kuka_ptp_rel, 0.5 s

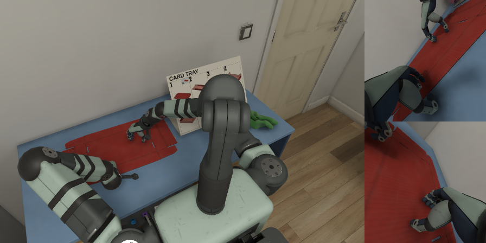R joints 99 7 56 64 27 -10 -66, 627 14 14, 0 0 -100, 70 71 0, 48, tips 13 9 105, 18 69 105, 3 70 105, -10 70 102. L joints 121 26 28 125 25 46 -16, 491 169 9, 18 -1 -98, -98 7 -18, 20, tips 14 -17 90, 14 -61 91, 5 -37 63, -8 -33 55. Torso joints 743. Base. Camera -152 192 911, 62 -34 -71, -48 -88 0

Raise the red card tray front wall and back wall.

R: PTP_REL {A1 -0.41, A2 -0.07, A3 -0.18, A4 -0.24, A5 -0.29, A6 0.07, A7 -0.10}
R: GRIP(48.3)
R: SET_middle({middle_x 1.0, middle_y -0.6, middle_z -0.1})
L: PTP_REL {A1 -1.09, A2 -0.24, A3 -0.14, A4 -1.06, A5 -0.91, A6 0.11, A7 -0.75}
L: GRIP(19.9)
